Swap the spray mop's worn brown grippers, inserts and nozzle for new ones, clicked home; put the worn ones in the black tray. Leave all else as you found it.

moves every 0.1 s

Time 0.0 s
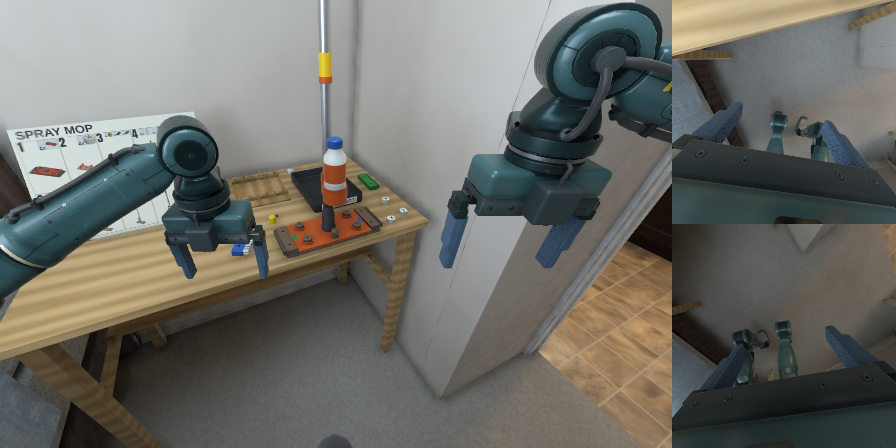C536 R549560313499600500600501500110e614527284 L454586332499600498600501500110e397559294 E500536

hold
L494501501501500499500
L486503502502500498460e484492489
L474506502503500497460e471484479
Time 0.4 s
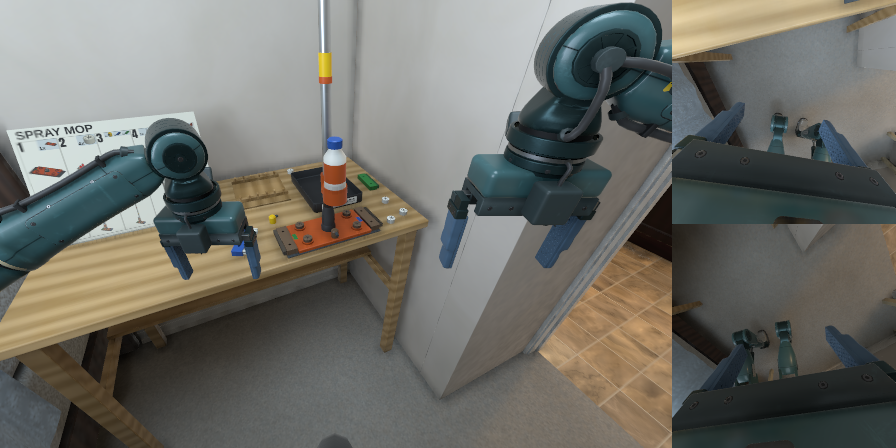C536 R549560313499600500600501500110e614528284 L451588333501600500600499500100e394558292 E500536

L462508503503500496460e466485471
L453508503502500497500
L447506503
L444503503
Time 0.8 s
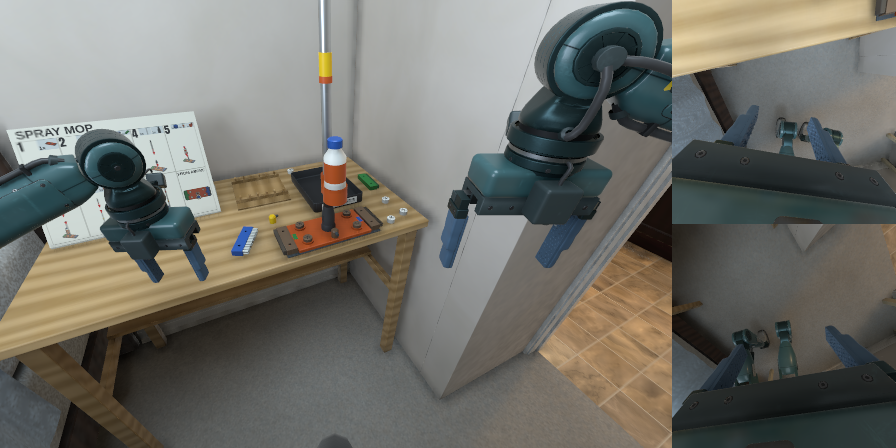C536 R549560313499600500600501500110e614527284 L430590334504600503600496500065e381554279 E500536

L442500503499500502500
L443498503498500503500
L447499504497500503500
L455501503497500503500
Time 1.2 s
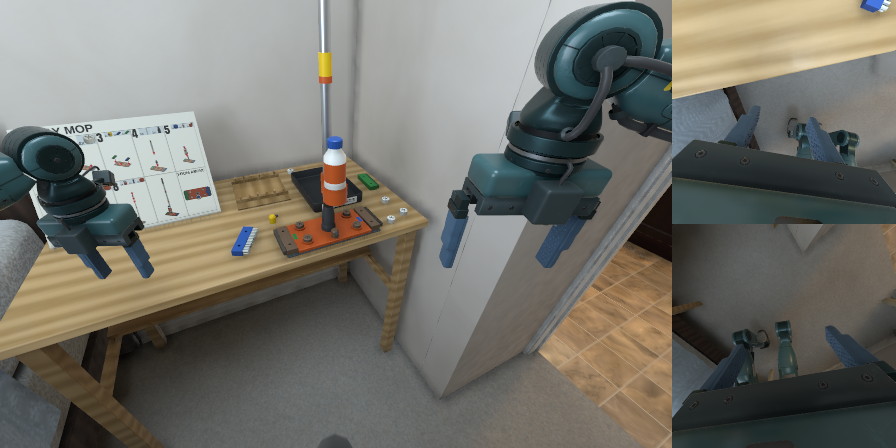C536 R549560313499600500600501500110e614527284 L409590335502600500600498500065e375552270 E500536

L465502502498500503500
L478501501
hold
hold
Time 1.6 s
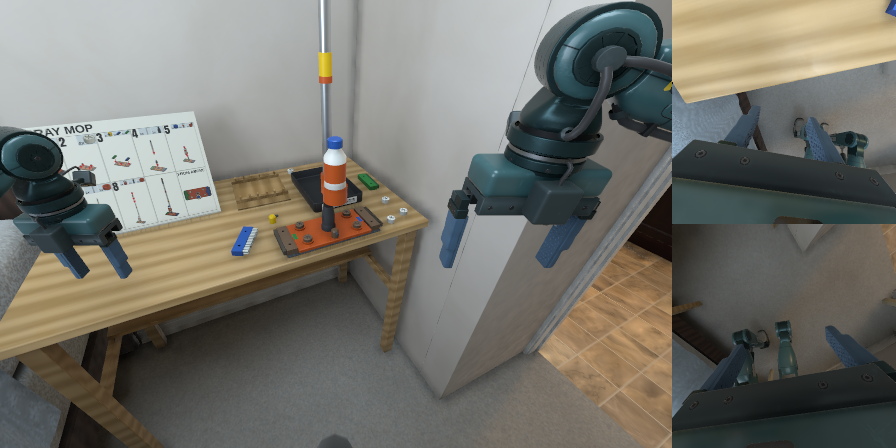C536 R549560313499600500600501500110e614527284 L399590336499600498600501500065e373551267 E500536

hold
L500500500
hold
R500498500 L500498500e499496498
R500492500e500492500 L500492500e499489500
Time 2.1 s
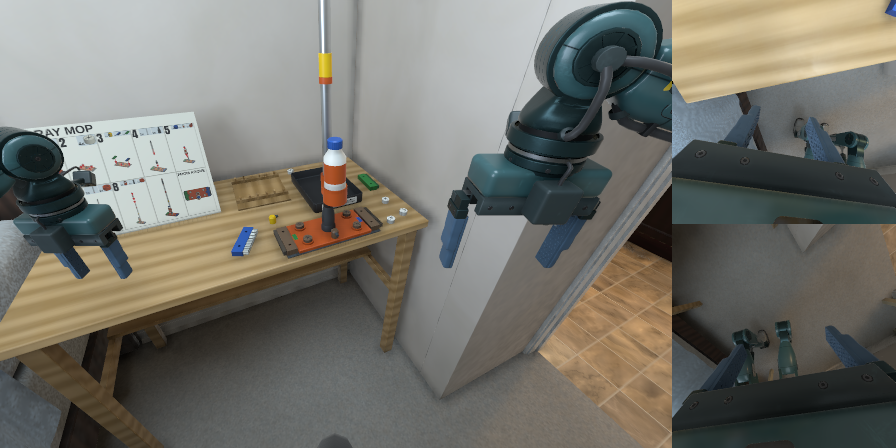C536 R549560313499600500600501500110e614527284 L399590335499600498600501500065e373551267 E500536

R500484500e500485500 L500484500e500483500
R500477500e500479500 L500477500e500479501
R500474500e499477500 L500474500e500478501
R500479500e500481500 L500479500e500482501
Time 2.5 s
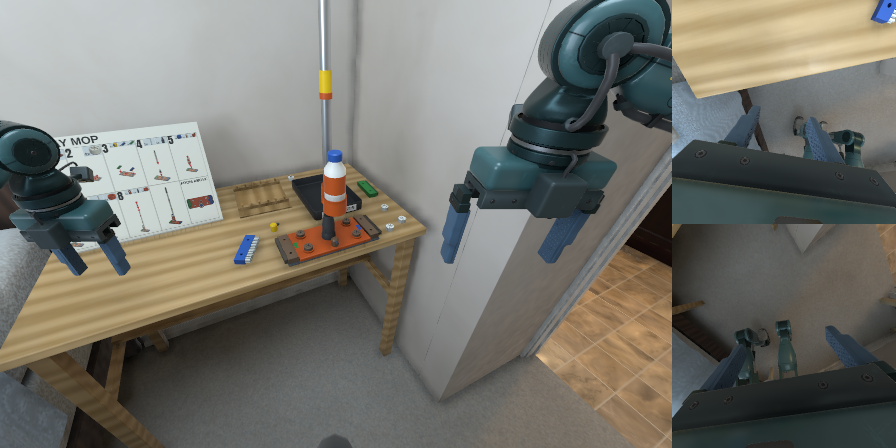C536 R549558313499600500600501500110e614527284 L399588336499600499600501500065e373551268 E500536

R500482500e500483500 L500483500e500483500
R500484500e500483500 L500484500e500483500
R500483500e500483500 L500482500e500483500
R500484500e500484500 L500484500e500483500
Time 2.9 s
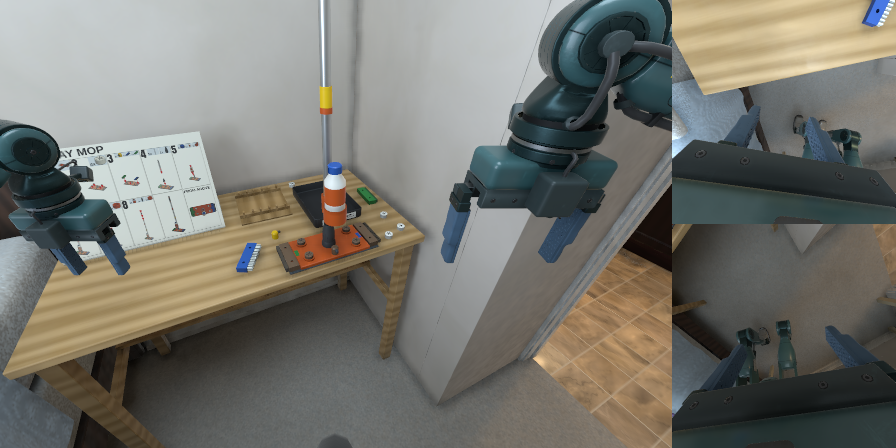C536 R549558313499600500600501500110e614527284 L399588336499600499600501500065e373551268 E500536

R500485500e500484500 L500485500e500484500
R500484500e500483500 L500484500e500483500
R500483500e500483500 L500483500e500483500
R500487500e501485500 L500487500e500484499
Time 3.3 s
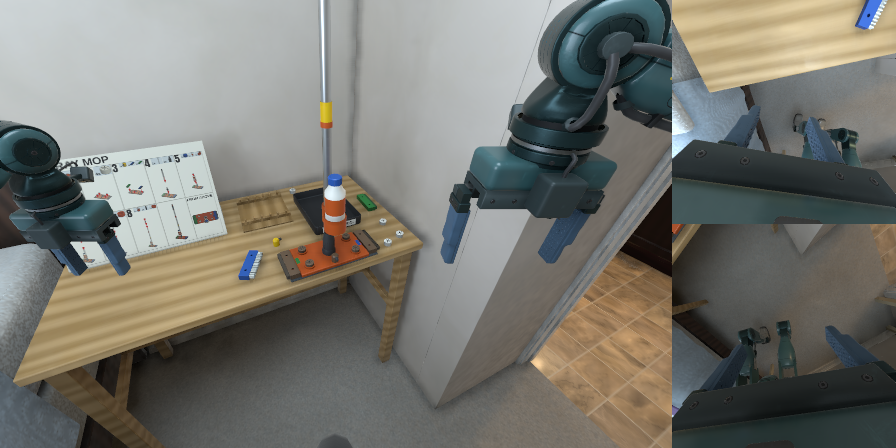C536 R549558313499600500600501500110e614526284 L399588336499600499600501500065e373550268 E500536

Re501490500 Le500490499
hold
hold
hold
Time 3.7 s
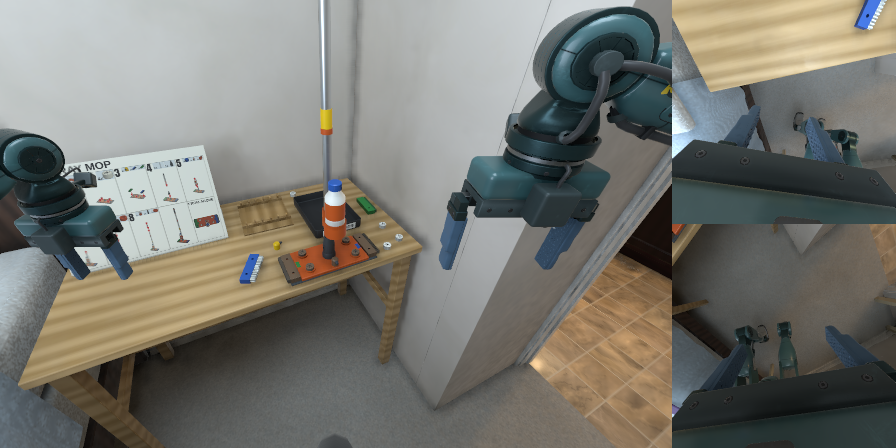C536 R549561313499600500600501500110e614528284 L399591336499600498600501500065e373551267 E500536

hold
R500499500 B501500499
B506502494
B515506485
B525511474
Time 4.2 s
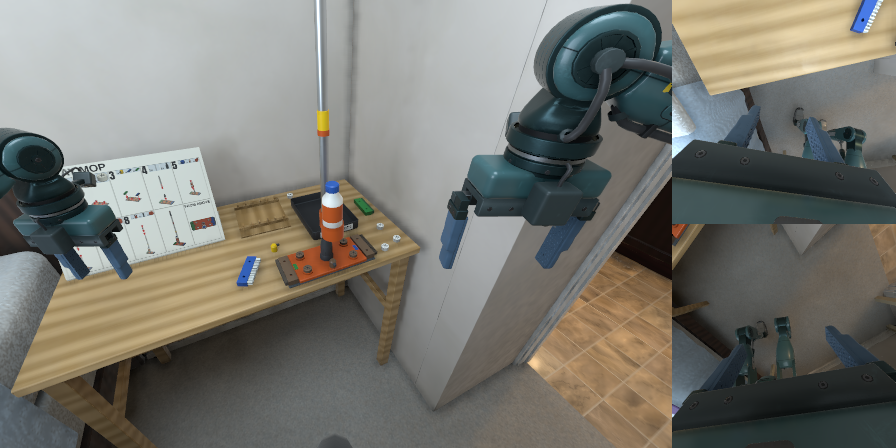C536 R549560313499600500600501500110e614528285 L399590336499600499600501500065e373551268 E500536

B535514463
B544517454
B551519447
B557521441
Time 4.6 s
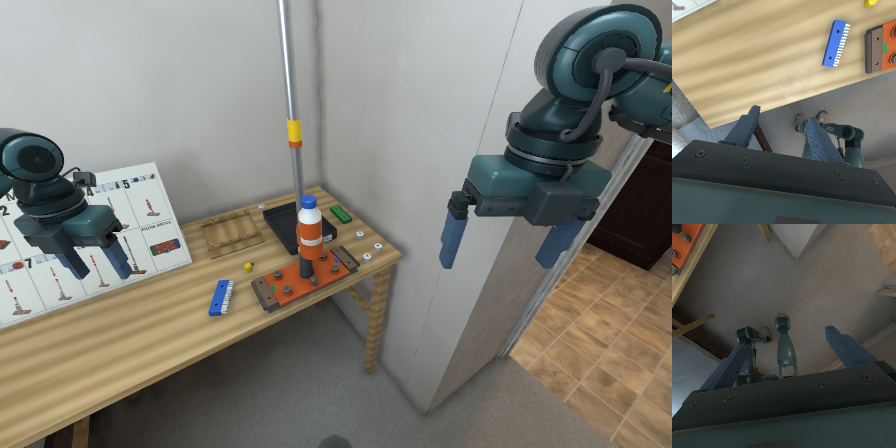C536 R549560313499600500600501500110e614528284 L399591336499600499600501500065e373551267 E500536

B561522437
B564523434
B564523433
B563522434
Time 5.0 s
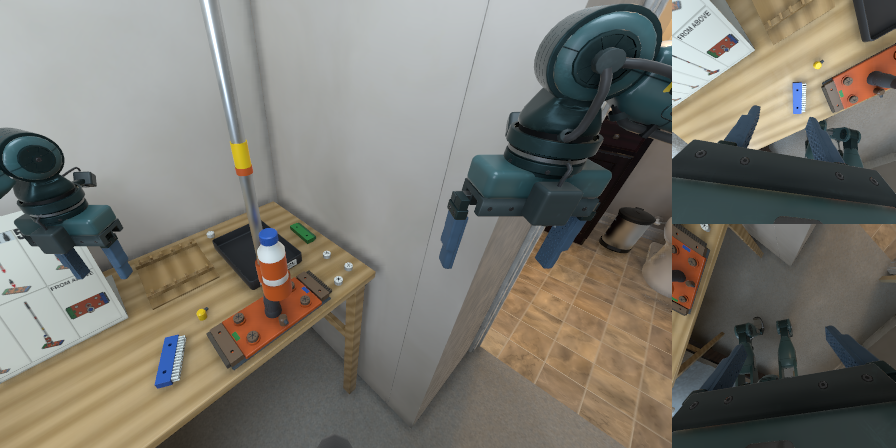C536 R549561313499600500600501500110e615527284 L399591336499600498600501500065e374551267 E500536

B561521437
B557520441
B551519447
B543517455
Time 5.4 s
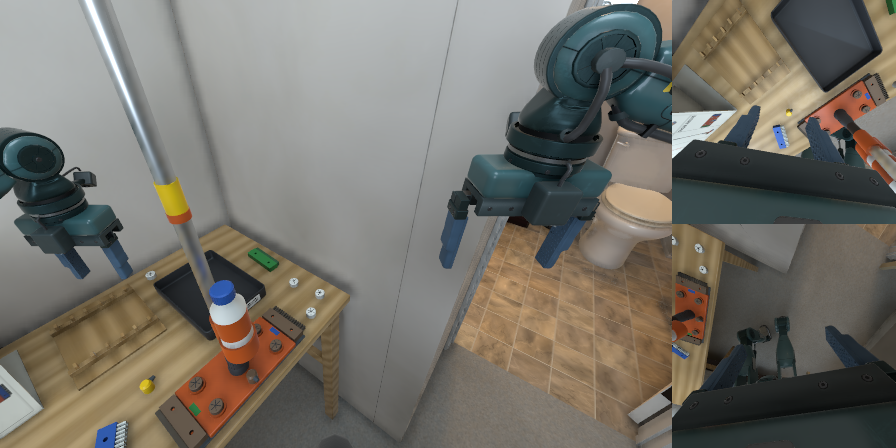C536 R549561313499600500600501500110e615527284 L399591335499600498600501500065e373551267 E500536

B534513463
B525510473
L501499499 B516506483
hold
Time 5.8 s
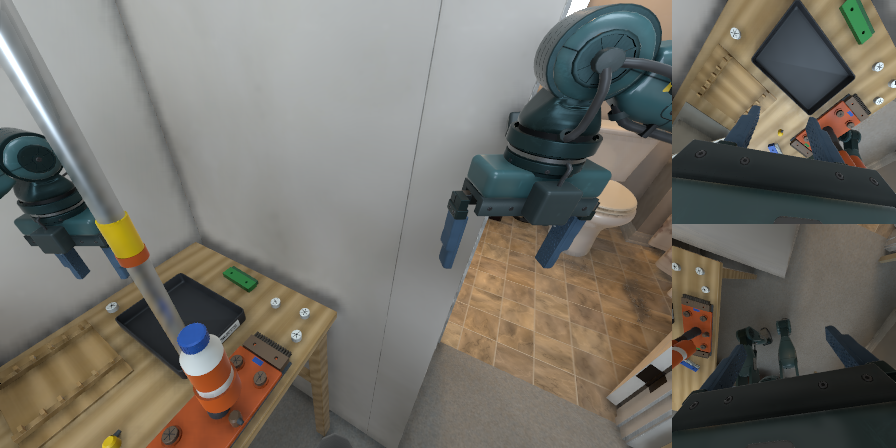C536 R549561313499600500600501500110e614527284 L399591335499600498600501500065e373551267 E500536

hold
hold
hold
hold
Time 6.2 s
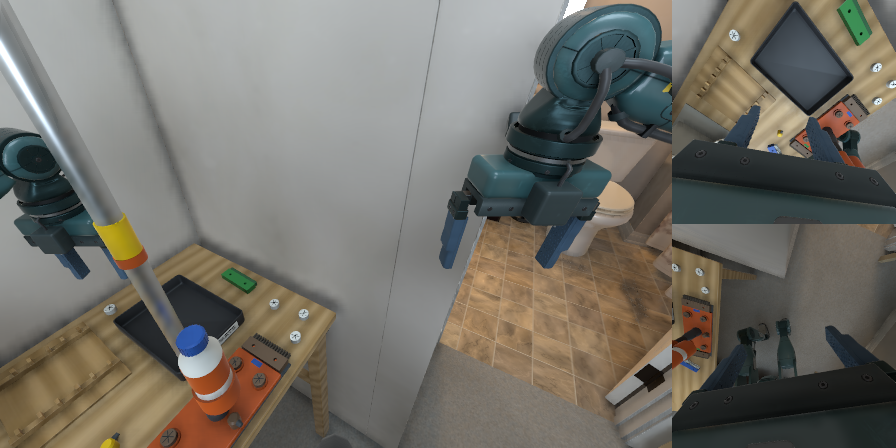C536 R549560313499600500600501500110e614528284 L399591336499600499600501500065e373551267 E500536

hold
hold
E503501
E521507
E551516
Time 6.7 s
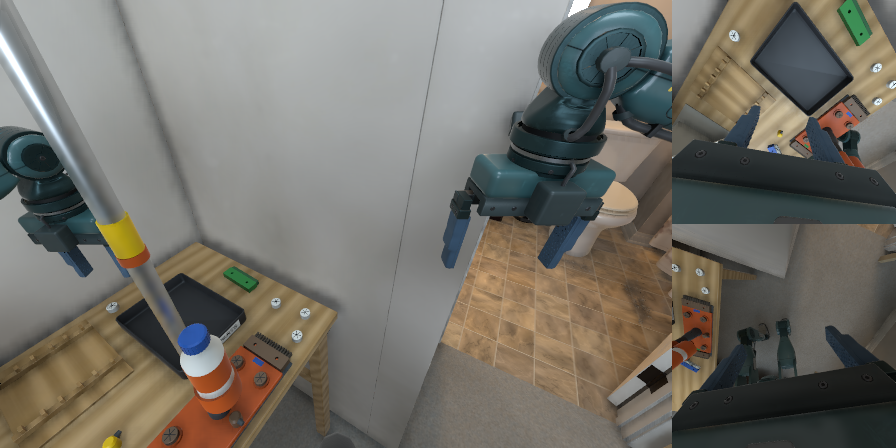C536 R550560313499600500600501500110e615527283 L400591336499600499600501499065e374551268 E500536

E583526
E602532
E600531
E578524
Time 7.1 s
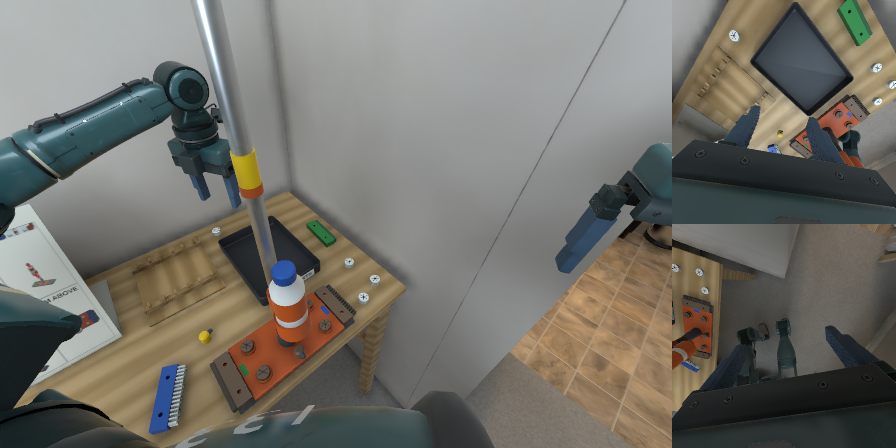C543 R578558289499600500592501462110e627525237 L448588367499600499592501461065e398548314 E522543

hold
hold
hold
hold
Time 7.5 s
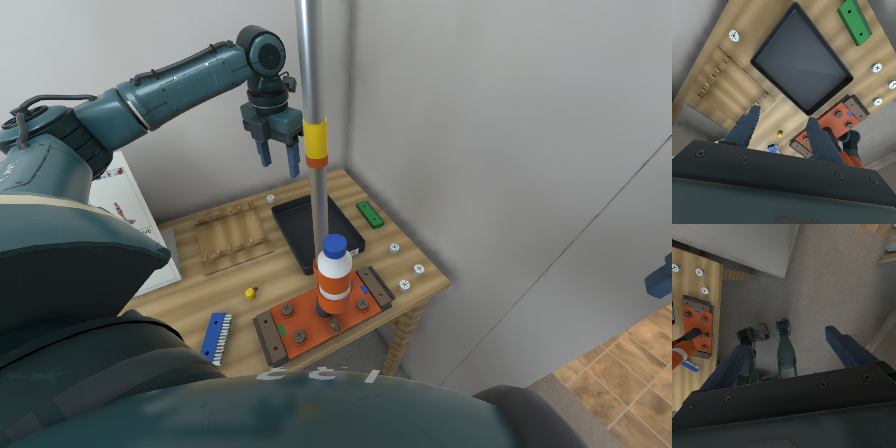C546 R586557276499600500585501448110e627524218 L470587374498600499585501448065e412547329 E531546

hold
hold
hold
R491497504503495504500 L501507493499506500500
R480494509506490508460 L501515484498513500475
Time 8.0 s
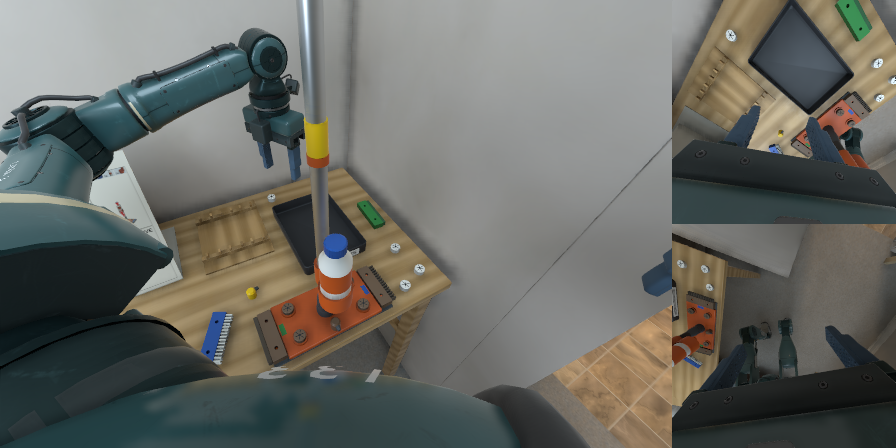C546 R584556277495600503588506452110e627524217 L471589372498600498582500442064e412548329 E532546

R469491515511484512460 L502524475498521500500
R460489519515479515460 L503531469497527500500
R453487521519476517465 L503538461496532500500
R448485523521475517500e500510510 L503541457496534500500
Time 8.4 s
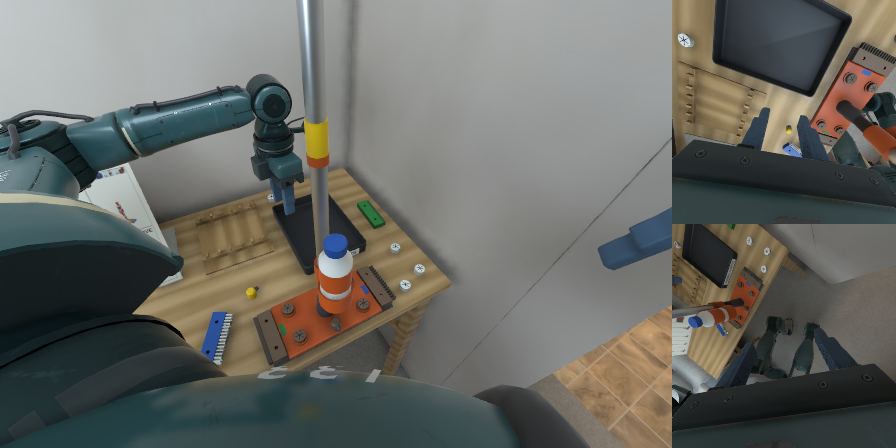C546 R567552285470593520593533485077e627527221 L472603358497600495552497414040e408550326 E532546

R447484525524476516500e499511512 L503541454496534499500
R448484526527477515500e498515514 L503541453496533497500
R450484525529478514500e497520516 L502540452498532495500
R450482524531479513500e496523518 L501537451500531493500
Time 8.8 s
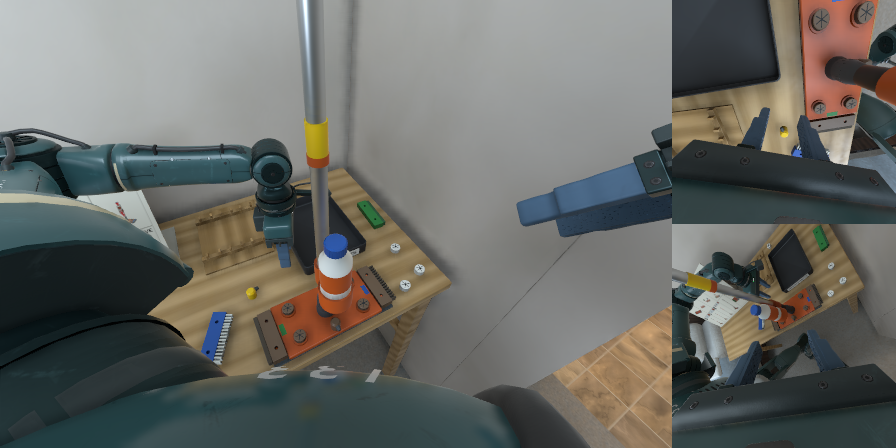C546 R545545296443572538582548532064e626533227 L473621338499600493505493400040e403553322 E532546

R450481524532482512500e495523520 L499530453502528490500
R450480523534484511500 L499523457503523489500
R450479523535486510500 L502514467504517491500
R451480523536488509500 L505508478503512494500
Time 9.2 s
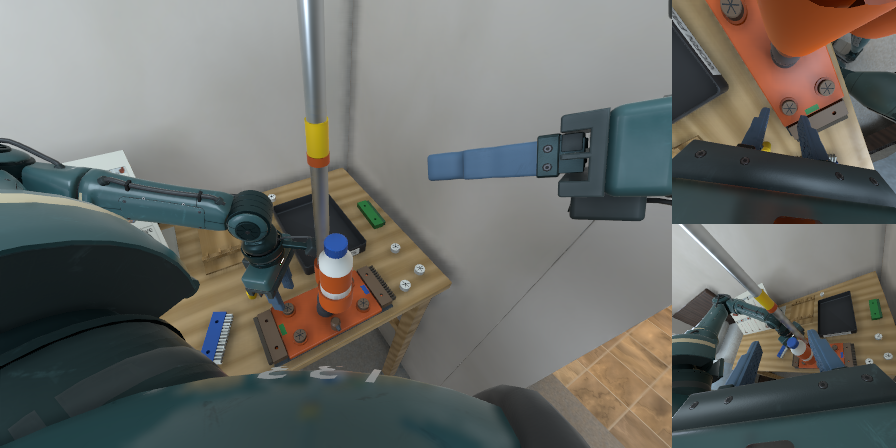C546 R524537306423540550563533570064e622543237 L474629322510599497473500404040e397551316 E532546

R454481523534491508500 L504503490502506496500
R459482520532494507500
R468486514526497506500
R478490509518499504500
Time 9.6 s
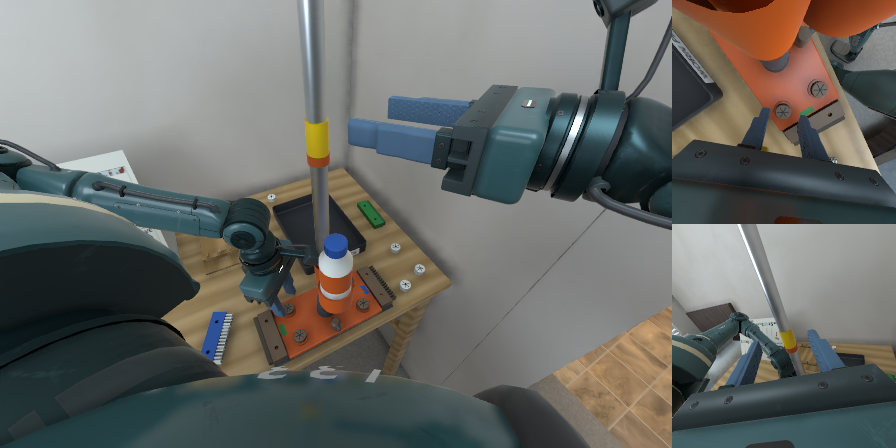C546 R508530314417510554555506583064e614552249 L474630321513599497470501405040e396551315 E532546

R487494506511500503500
R492496504507500502500
hold
R499500501501500500500
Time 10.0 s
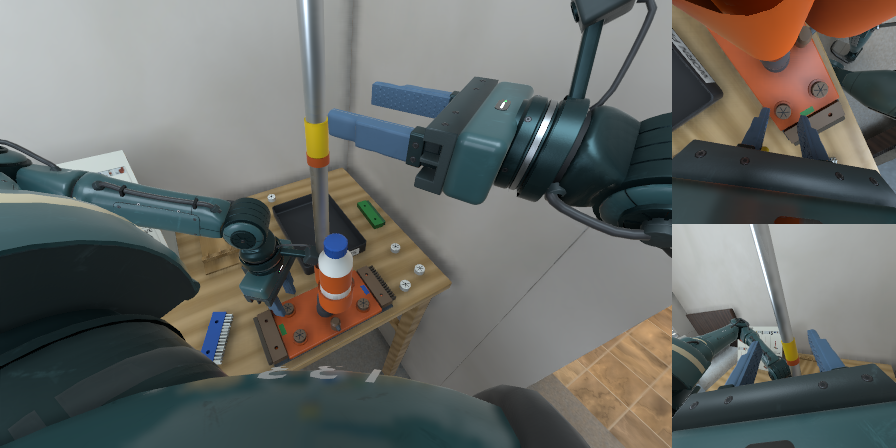C546 R505528315417504555555500584064e611556252 L474629321513599497470501404040e396551315 E532546

hold
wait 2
R495500505
R489499510500500500480
R484499513
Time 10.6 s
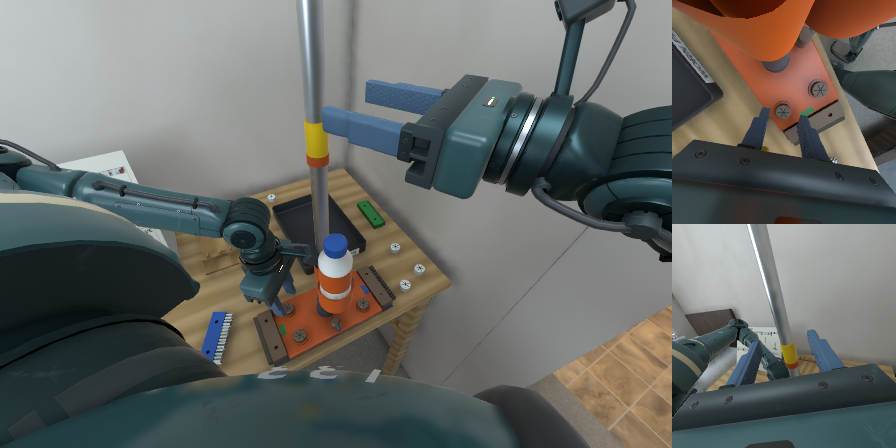C546 R503528317417504555555500584059e608556255 L474629321513599497470501404040e396551315 E532546

R484499512
R484499511
R485500510
R486500509e489496511
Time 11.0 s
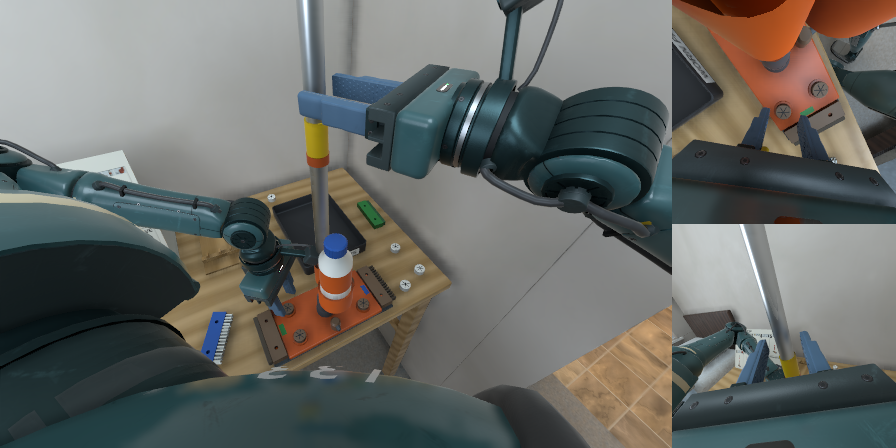C546 R496528322417504555555500584044e602556261 L474629321513599497470501404040e396551315 E532546

R489500507e493493508
R494500504
R498500501
hold
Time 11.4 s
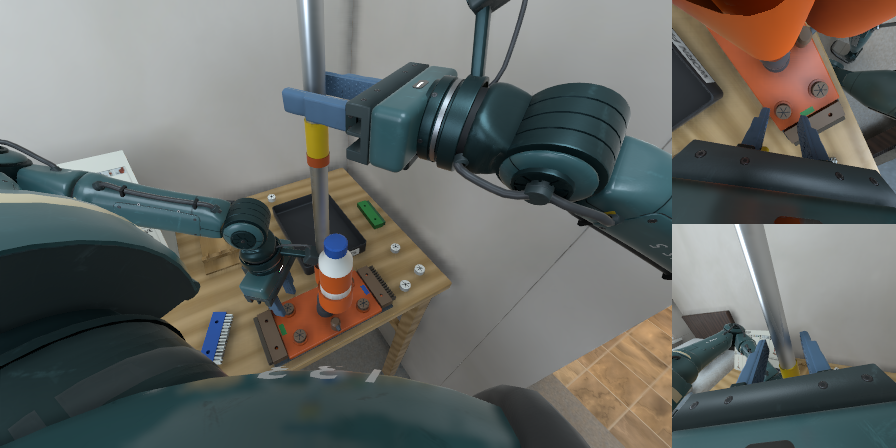C546 R493528324417504555555500584044e600554263 L474630321513599497470501404040e396551315 E532546

R500500500500500500460
R500500500500500500460
R500500500500500500460
R500500500500500500465
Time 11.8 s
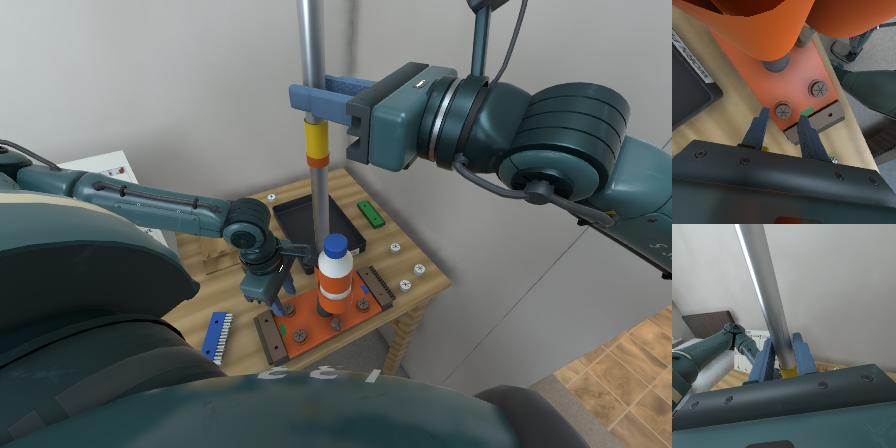C546 R493528324417504555555500584022e600554263 L474630321513599497470501404040e396551315 E532546

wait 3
R500501500
R500502501
hold
hold
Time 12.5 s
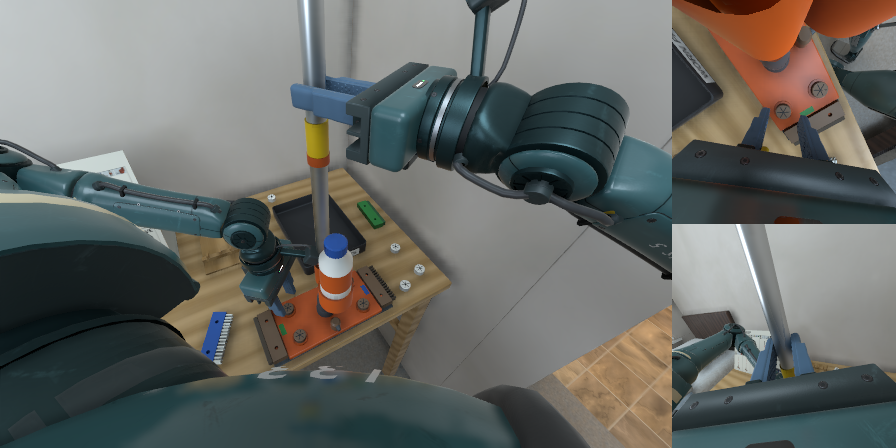C546 R493528324417504555555500584021e600554263 L474630321513599497470501404040e396551315 E532546

L501507500500500501497
L502514500
L502516500
L501514500
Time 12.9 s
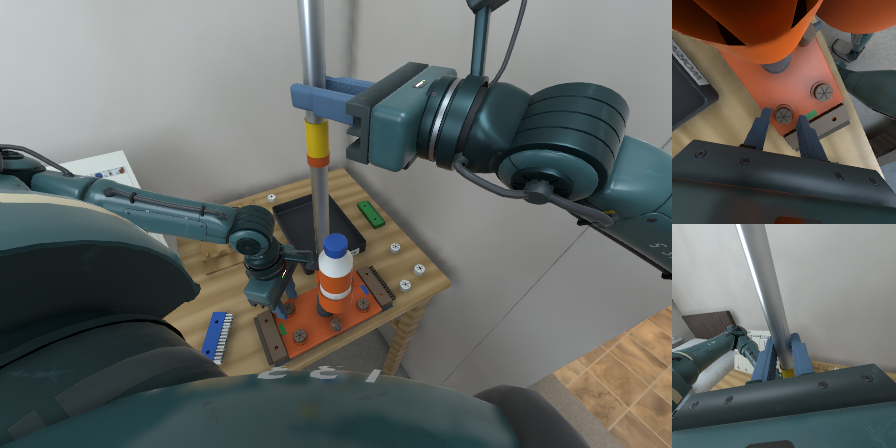C546 R493528324417504555555500584021e600554263 L475633321512599497470501404037e398554316 E532546

L501509499
hold
L500500500
L500499500500501500463
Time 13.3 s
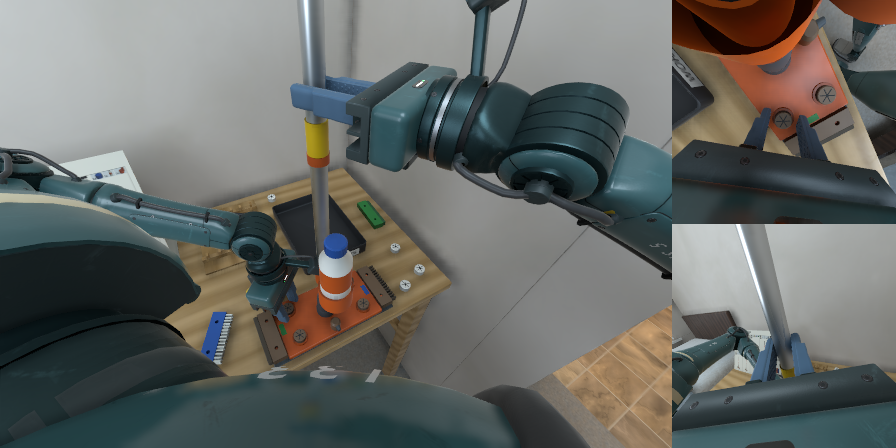C546 R493528324417504555555500584021e600554263 L475636321512599497470501405037e398555317 E532546

L500500500
L500500500500500500500
hold
hold
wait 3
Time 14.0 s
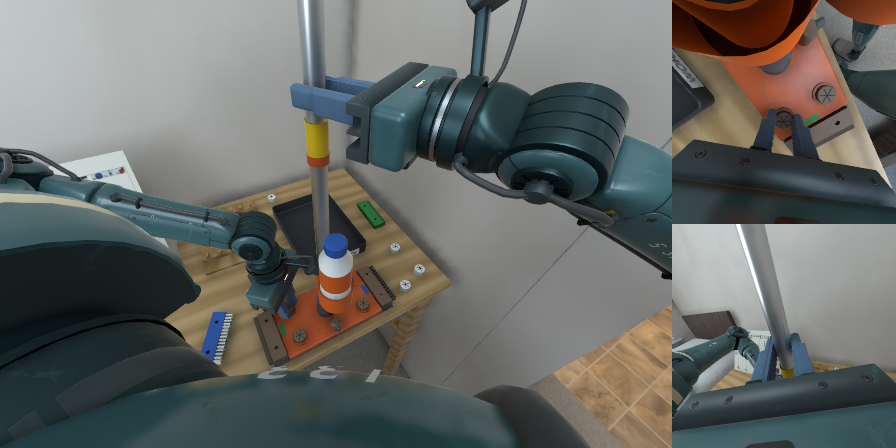C546 R493528324416504555555500584021e600554263 L475636321512599498470501405023e398555317 E532546

L500494500
L500487502
L500482511501498500500
L501482523503497500500
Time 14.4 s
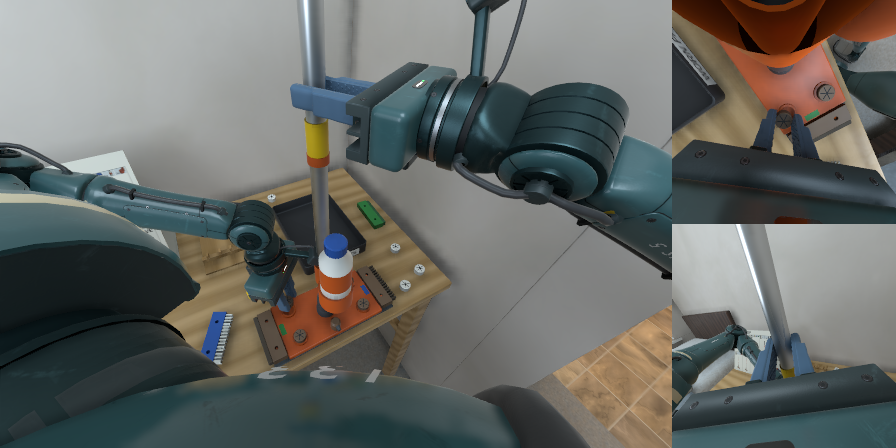C546 R493528324416504555555500584021e600554263 L475632322512599498471502404023e398553316 E532546

L503483539504494501500
L506485552505491500500
L506489560506489500500
L504492565506487499500
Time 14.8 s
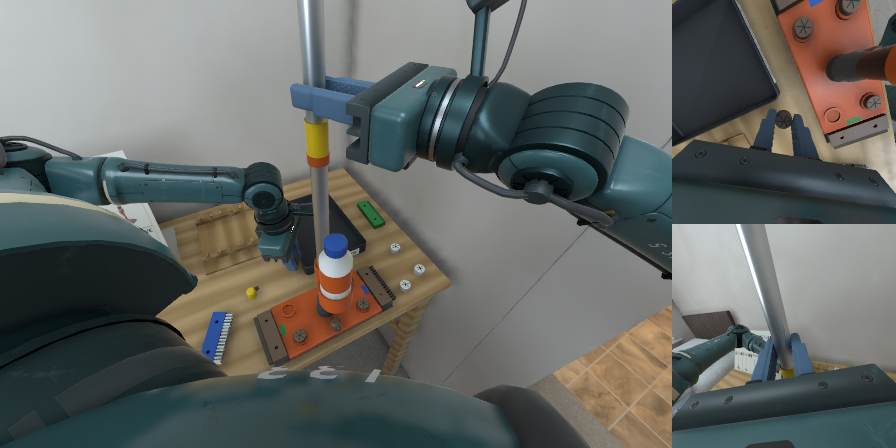C546 R493528324416504555555500584021e600554263 L477625346511599508485509402023e400553319 E532546

L501495566505484499500e514504512
L497498565504482498500
L491505563501480497500
L485514559498478496500
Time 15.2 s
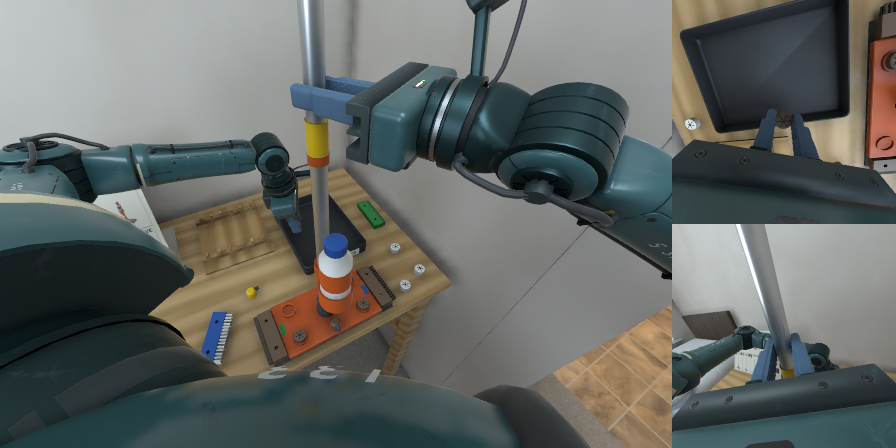C546 R493528324416504555555500584021e600554263 L475625370511599513508512401023e406555324 E532546

L481522549496479496500
L480528538495481497500
L483527526495484497500
L488522516496489498500
